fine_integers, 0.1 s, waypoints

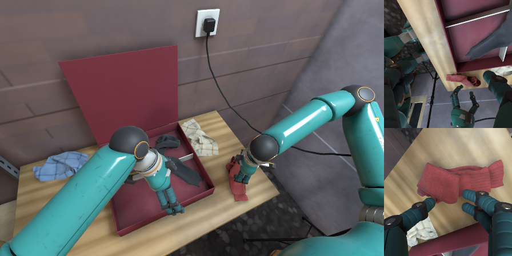R 437 -82 823, 22 -14 -97, -79 56 -26, 41, tips 0 -28 145, 12 29 146, -12 29 146. L 425 190 932, -12 -36 -93, 95 -30 0, 110, tips 0 64 146, 12 -63 147, -12 -63 147. Base. Camera 224 278 1447, 56 -34 -75, -43 -90 8
43683,-8175,82342,-13743,26593,-3411,4061,0,-2841,14483,1151,2947,14636,-1152,2913,14625,42513,18960,93166,23226,17035,-4556,10983,0,6413,14554,1152,-6299,14692,-1151,-6260,14697,0,0,0

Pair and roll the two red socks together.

43823,-8269,81627,-13555,26665,-3534,4178,0,-2955,14502,1151,2792,14676,-1151,2858,14665,42616,18986,93153,23249,17085,-4534,10922,0,6370,14560,1151,-6337,14683,-1152,-6271,14689,-60,-38,0
